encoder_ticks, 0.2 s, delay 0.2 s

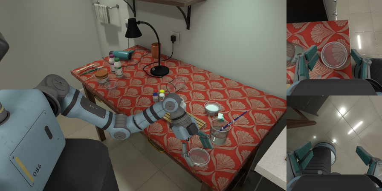R joints 70 0 45 0 -115 0, 553 -212 67, 0 0 -100, 0 -100 0, 120. L joints 38 7 89 28 -98 -38, 553 169 21, 45 -36 -82, -70 -71 -8, 96. Torso joints 189. Camera 417 -304 651, -10 80 -59, 99 7 -7
2840,2048,2565,2048,739,2048,120,2482,2128,3062,2372,936,1617,96,189

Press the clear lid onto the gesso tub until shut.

2840,2048,2565,2048,739,2048,120,2483,2128,3062,2371,936,1617,69,189
